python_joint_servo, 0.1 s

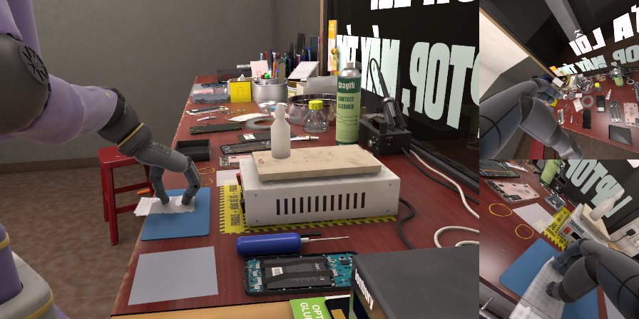R joints -2 32 -43 104 -17 -81 98, 326 -269 19, 1 2 -100, 69 -72 -1, 23, tips 17 20 105, 26 59 107, 7 59 107. L joints 104 -4 -52 72 50 -115 59, 500 -28 636, 0 0 -100, -100 0 0, 83, tips 17 11 104, 26 -92 107, 7 -92 107. Torso joints 451. Camera -69 -799 315, 69 64 -34, 66 -75 -6
right.servo_j([-0.028, 0.552, -0.749, 1.820, -0.301, -1.417, 1.708])
right.gripper.move(0.023)
right.move_thumb(0.017, 0.020, 0.105)
right.move_index(0.026, 0.059, 0.107)
right.move_middle(0.007, 0.059, 0.107)
left.servo_j([1.817, -0.076, -0.910, 1.264, 0.875, -2.009, 1.026])
left.gripper.move(0.083)
left.move_thumb(0.017, 0.011, 0.104)
left.move_index(0.026, -0.092, 0.107)
left.move_middle(0.007, -0.092, 0.107)
torso.move(0.451)

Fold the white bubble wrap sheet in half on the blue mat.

right.servo_j([-0.033, 0.562, -0.738, 1.867, -0.291, -1.451, 1.691])
right.gripper.move(0.022)
right.move_thumb(0.017, 0.022, 0.106)
right.move_index(0.026, 0.059, 0.105)
right.move_middle(0.007, 0.060, 0.107)
left.servo_j([1.817, -0.076, -0.910, 1.265, 0.875, -2.010, 1.026])
